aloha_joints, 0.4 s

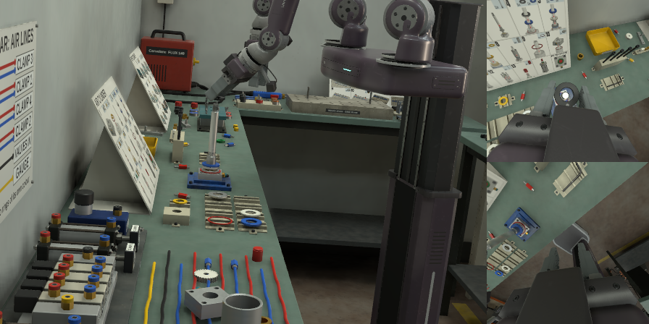R joints 21 10 30 130 0 9 20, 281 -274 272, 0 0 -100, -66 -75 0, 40. L joints -40 31 35 100 0 -29 0, 439 -126 253, 52 -43 -73, -64 -77 0, 48. Torso joints 930. Base. Camera 929 1860 543, -27 -93 -22, -96 26 9
[-0.694, 0.544, 0.605, 1.751, 0.001, -0.506, -0.003, 0.51, 0.365, 0.180, 0.527, 2.274, -0.002, 0.163, 0.357, 0.42, 0.930, 0.000, 0.000, 0.000]

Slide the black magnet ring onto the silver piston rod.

[-0.687, 0.577, 0.621, 1.732, -0.014, -0.541, 0.008, 0.40, 0.365, 0.181, 0.526, 2.272, -0.001, 0.164, 0.356, 0.42, 0.930, 0.000, 0.000, 0.000]
